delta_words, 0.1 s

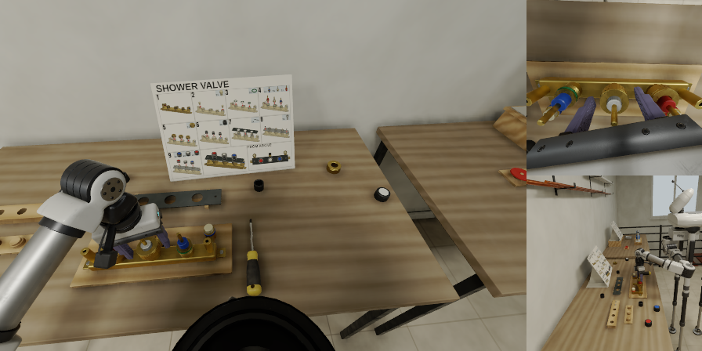R -263 493 235, 0 100 0, -94 0 -34, 69. Base. Head -6 47. Camera 565, 0 73 68, 100 0 0

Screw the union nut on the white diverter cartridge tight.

R right 0 ccw 4 B500500500
